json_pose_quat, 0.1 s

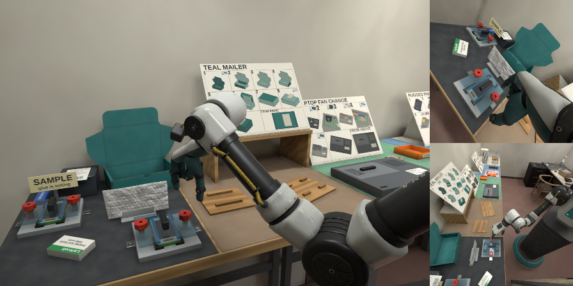R 552 -293 142, 1 1 -100, 96 -28 0, 47, tips 15 4 124, 15 89 126, 6 44 74, -10 40 66, -22 40 60. Base. Camera 197 208 427, 47 -84 -27, -88 -48 -1
{"arm": {"position": [0.552, -0.293, 0.142], "rotation": [0.001, -0.799, -0.601, -0.004], "gripper": 0.047, "thumb": [0.015, 0.004, 0.124], "index": [0.015, 0.089, 0.126], "middle": [0.006, 0.044, 0.074], "ring": [-0.010, 0.040, 0.066], "little": [-0.022, 0.040, 0.060]}, "base": [0.000, 0.000, 0.000]}

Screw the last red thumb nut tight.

{"done": true}
